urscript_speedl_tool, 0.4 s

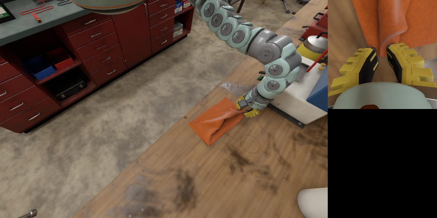R 337 487 299, -4 100 6, -56 -8 82, 15. Camera 522, 0 85 52, 100 0 0

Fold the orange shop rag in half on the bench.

speedl(in_tool([-0.003, -0.003, 0.044, -0.01, 0.00, 0.00]), a=5)
rq_move(216)
